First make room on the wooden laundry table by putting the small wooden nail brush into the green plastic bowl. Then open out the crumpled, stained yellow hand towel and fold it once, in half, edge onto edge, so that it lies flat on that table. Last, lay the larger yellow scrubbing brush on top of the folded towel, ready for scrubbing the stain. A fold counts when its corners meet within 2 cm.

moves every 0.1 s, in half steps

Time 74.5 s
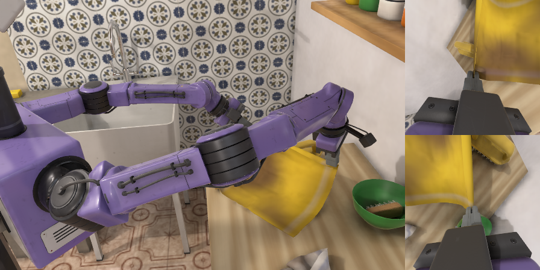C530 R580640438519595525558469575002e507581368 L535642488574568496438564455002e410604496

R451538439 L448520454507484523500
R441544432503500504500 L438526447507482525500
R437550431503500504500e483536395 L434534446507482525500e495466503
R435552434503500505500 L434544446507482525500
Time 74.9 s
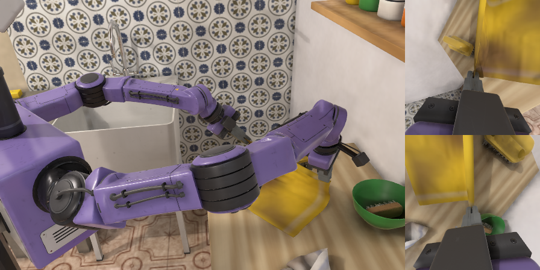C530 R572646428517595527559468575002e505583353 L527646480565576504435559452002e409598497

R437556439 L435550444505484524500
R437558443501500504500 L439556443504486522500
R440558445501502504500 L442558445504488522500
R442558447 L442558448502490520500e509496486
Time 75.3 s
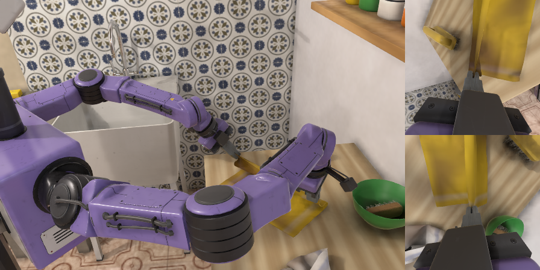C530 R563655419515595528559469574002e501592339 L517654472556582512433553448002e409595496

R445554452 L446556454502490518500e508502488
R449552459500502502500 L449552459504490518500e506504489
R454548465 L454550465503492516500
R459546468 L459544468503492514500
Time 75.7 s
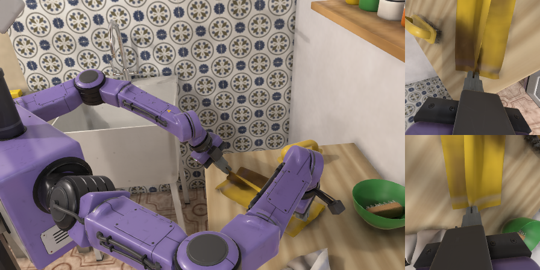C530 R555663412514595529560469573002e496606329 L509662465547587516431547445002e411595494

R465540470500502500500 L465540470500494512500
R472534475 L472534475
R481524479 L482526481499498506500
R489518486 L487520486
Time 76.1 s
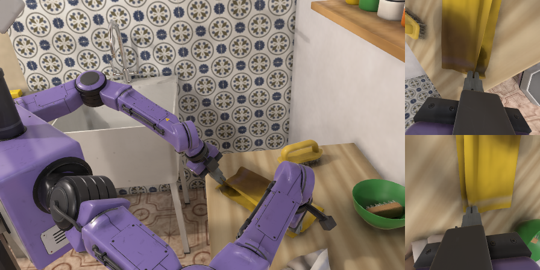C530 R550669408514595529561469573002e492617325 L505668461542589517430544444002e412595492

R494510493 L493512493498500502500
hold
hold
hold
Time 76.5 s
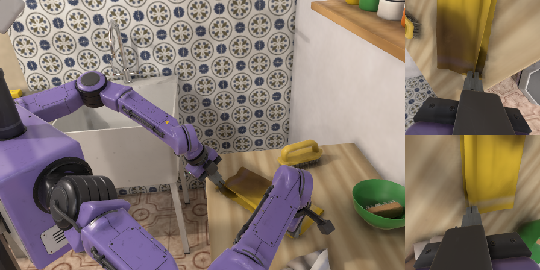C530 R549670407514595529561469573002e491618324 L504670460541589517430543443002e412596492

R498500500496502503500 L498498500498500500500
R498500500495502503500 L496498501496500503500
R495500503491502508500 L495498503495500503500
R493500506487502509500 L493500506493502504500
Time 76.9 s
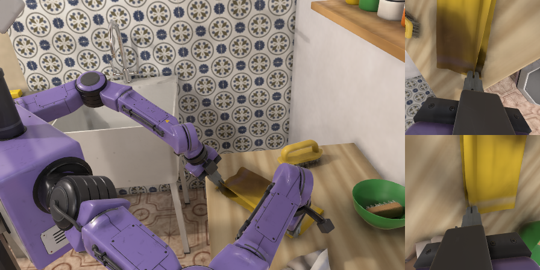C530 R549670407513595527562471573002e492616325 L504670460541590515429542443002e412596492

R491498506486502511500 L491500506491502504500
R491498504486502511512 L491500506491502504500
R493498504488502511500 L493498506493502504500
R492500502491502508500 L495498503
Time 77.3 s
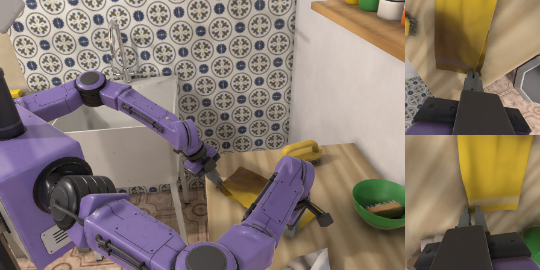C530 R547670408507598519564481574014e496608328 L502670461539591511428537442002e410596495

R491500498490502510500 L496498501496500503500
R490498490488502511500
R487494484483504516500
R484486481481504518500
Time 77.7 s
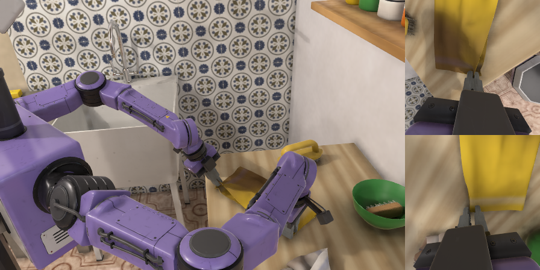C530 R546670407501599512566490574014e498603331 L502669461538592510427536441002e410596495

R484470481483506516500 L500500500
R486454482488504511500
R489448488493502506500
R493454493
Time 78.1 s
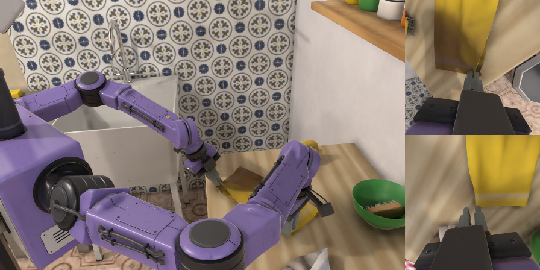C530 R544664404495600506568499573014e498600332 L502669461538592510427536441002e410596495

R495470497
R498484500498500502500
R500494500
hold
